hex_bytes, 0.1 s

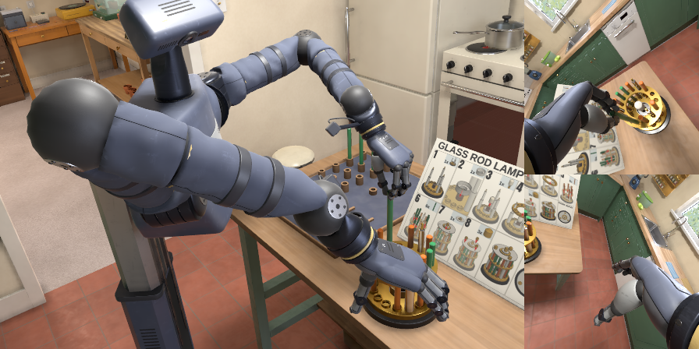R 142 552 541, 0 100 0, 100 0 -3, 96, tips 15 -12 123, 21 106 124, 4 106 125, -13 107 122, -28 104 102. L 229 618 954, 2 100 -1, -64 2 77, 5, tips 15 -36 124, 24 -56 125, 6 -56 126, -10 -43 56, -22 -41 51. Base. Camera 892, -5 49 87, 99 11 0

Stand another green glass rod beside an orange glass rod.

8008008008008008000008008008008008008008008008008008008008008008008087F681A800800800FFF800800800800800800800800800800800800800800800800800800
